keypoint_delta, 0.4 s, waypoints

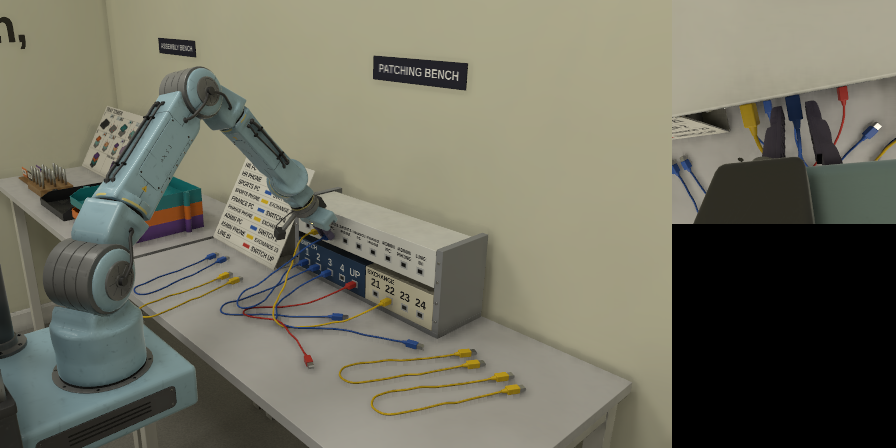R -32 542 1465, 43 83 37, 65 0 -76, 22. Base. Camera 1446, 0 33 94, 100 0 0

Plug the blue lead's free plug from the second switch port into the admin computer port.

R494474484507503490501504485 B500500500
